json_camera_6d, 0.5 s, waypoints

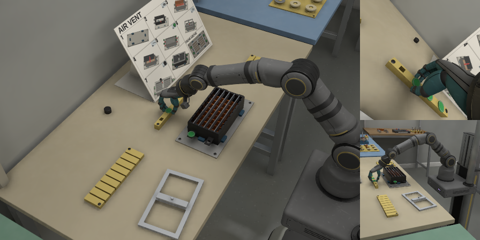R -38 -36 1488, -2 69 73, -86 -38 34, 20, tips 13 23 105, 20 56 105, 5 55 106. Base. Camera 1922, -2 -70 -71
{"arm": {"position": [-0.038, -0.036, 1.488], "rotation": [-0.510, 0.617, -0.600, -0.860, -0.384, 0.336], "gripper": 0.020, "thumb": [0.013, 0.023, 0.105], "index": [0.020, 0.056, 0.105], "middle": [0.005, 0.055, 0.106]}, "base": [0.000, 0.000, 0.000]}

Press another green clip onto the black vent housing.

{"arm": {"position": [-0.039, -0.057, 1.466], "rotation": [-0.504, 0.624, -0.597, -0.863, -0.378, 0.334], "gripper": 0.005, "thumb": [0.013, 0.028, 0.104], "index": [0.020, 0.055, 0.105], "middle": [0.005, 0.050, 0.105]}, "base": [0.000, 0.000, 0.000]}
